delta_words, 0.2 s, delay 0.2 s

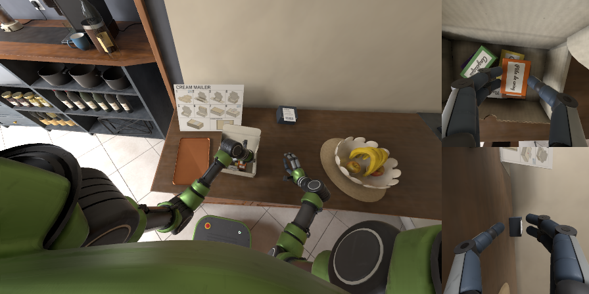R 366 749 375, -25 12 96, -3 -99 12, 36, tips 0 -27 145, 12 26 147, -12 26 147. L 125 778 374, 5 97 25, 98 0 -19, 39, tips 0 28 145, 12 -29 146, -12 -29 146. Base. Camera 839, 0 86 51, 100 0 0

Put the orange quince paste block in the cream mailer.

R right 0 open 1t500500500i500500500m500500500 L left 1 open 4t500502500i500497500m500497500 B500500500
